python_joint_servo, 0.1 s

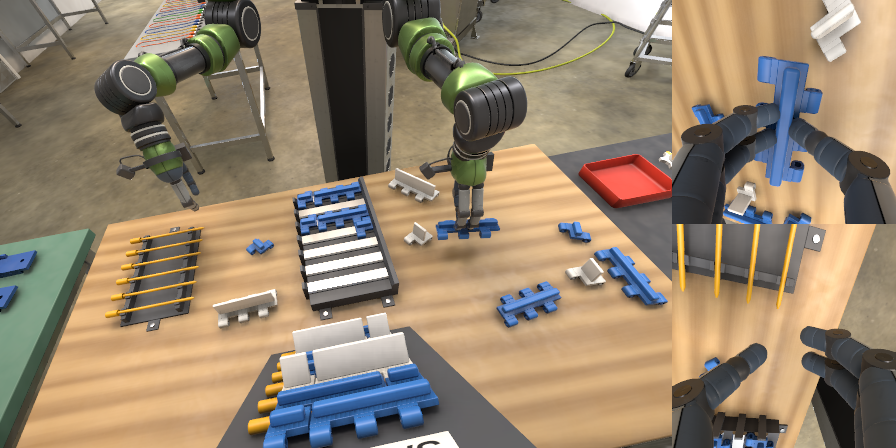R joints 0 -6 105 26 -75 131, 457 -183 122, -6 -7 -100, -68 -73 9, 27, tips 0 -22 145, 12 21 146, -12 21 146. L joints 31 -14 107 -7 -112 -13, 333 382 87, 30 15 -94, -90 -28 -33, 6, tips 0 12 145, 12 -11 147, -12 -12 147. Torso joints 793. Base. Camera 778 328 576, -57 -29 -77, -35 93 -10
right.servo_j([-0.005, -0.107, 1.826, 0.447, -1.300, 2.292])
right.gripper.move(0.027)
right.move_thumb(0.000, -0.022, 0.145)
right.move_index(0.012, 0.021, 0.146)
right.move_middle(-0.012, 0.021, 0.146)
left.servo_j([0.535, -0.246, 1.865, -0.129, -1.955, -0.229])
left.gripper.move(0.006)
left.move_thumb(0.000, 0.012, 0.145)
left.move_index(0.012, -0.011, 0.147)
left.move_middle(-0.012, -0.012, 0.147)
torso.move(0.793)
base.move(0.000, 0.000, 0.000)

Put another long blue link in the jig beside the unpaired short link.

right.servo_j([-0.004, -0.107, 1.826, 0.448, -1.300, 2.291])
right.gripper.move(0.026)
left.servo_j([0.333, -0.294, 1.925, 0.042, -1.957, 0.078])
left.gripper.move(0.000)
left.move_thumb(0.000, -0.009, 0.134)
left.move_index(0.012, 0.008, 0.138)
left.move_middle(-0.012, 0.007, 0.139)
